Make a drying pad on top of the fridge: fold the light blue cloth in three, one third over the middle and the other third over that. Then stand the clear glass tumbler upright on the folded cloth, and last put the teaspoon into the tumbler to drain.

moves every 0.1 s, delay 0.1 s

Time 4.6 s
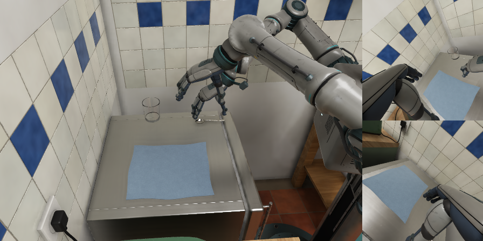C539 R522649449502600497401502487093t515490622i521603619m504605623r487605619l472602598e605579514 L512603407500600499594500467093t515510622i521397619m504395623r487394619l472398598e577566322

R495500510503508502500e499500499
R496500507502506501500e499500499
R497500505501503501500
hold
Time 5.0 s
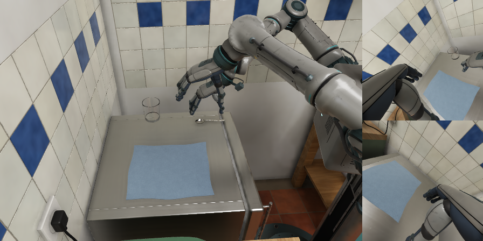C539 R520649452500600500400500496093t515490622i521603619m504605623r487605619l472602598e604580514 L512603407500600499594500467093t515510622i521397619m504395623r487394619l472398598e577567322

hold
hold
R500501499t500509500i500492503m500490500r500491500l500493503 L500505498500499500500t500491500i500508503m500509500r500510500l500507503
R499502498t500512500i500489503m500488500r500488500l500492504 L501511497500498500500t500488500i500511503m500512500r500512500l500508504
R498504496500501500500t500511500i500489503m500488500r500489500 L501520494500496500500t500489500i500511503m500512500r500511500
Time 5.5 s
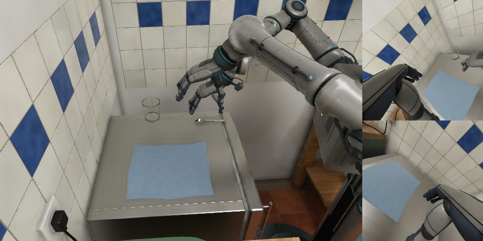C539 R520650452500600500400500496093t515492622i521602619m504603623r488604620l472600599e604580514 L512604407500600499595500468093t515508622i521398619m504396623r487396620l472400599e577567322

R498505495t500511500i500489502m500488500r500490499l500497502 L502528492500495500500t500488500i500511502m500512500r500510499l500503502
R497506494t500512500i500490501m500488500r500489500l501495502 L502533490500494500500t500488500i500510501m500512500r500511500l501505502
R497506493t500510500i500492501m500489500r500489500l501494502 L502535489500493500500t500489500m500511500r500511500l501506502
R497507493t500508500i500494500m500495500r500495500l501492503 L502535490500494500500t500493500i500506500m500505500r500505500l501508503
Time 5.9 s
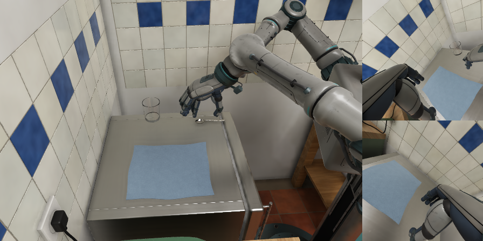C539 R519652450500600500400500497066t515507622i521587623m504587623r488589619l472593603e602579512 L513615403500600499597500475066t515493622i521413623m504413623r488411619l472407603e577570319

R497506494t500501500i500499500m500500499r500496500l500492503 L503535490500494500500t500499500i500501500m500501500r500504500l500508503
R497506494t500503500i500495500m500498500 L503535489500493500500t500496499i500506500m500503499
R497506494t500498500i500498500m500498500l500499500 L502535489500493500500t500502500i500503500m500502500l500501500
R497507493t500502500l500499500 L502535490500494500500t500499500l500501500
